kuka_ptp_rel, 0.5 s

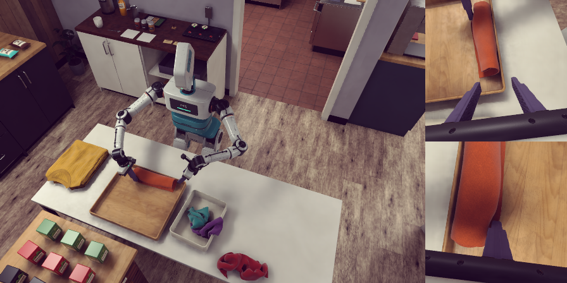R joints 75 28 -77 58 89 -81 -63, 597 -174 25, 0 25 -97, 100 1 1, 0. L joints 70 43 -60 88 96 -86 -48, 517 152 135, 1 -47 -88, -100 -1 0, 71. Torso joints 336. Base. Camera 1387 727 1721, -59 -25 -77, -38 92 -1

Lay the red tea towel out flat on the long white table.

R: PTP_REL {A1 4.28, A2 1.12, A3 5.26, A4 -5.82, A5 4.31, A6 -6.38, A7 -6.24}
R: GRIP(26.0)
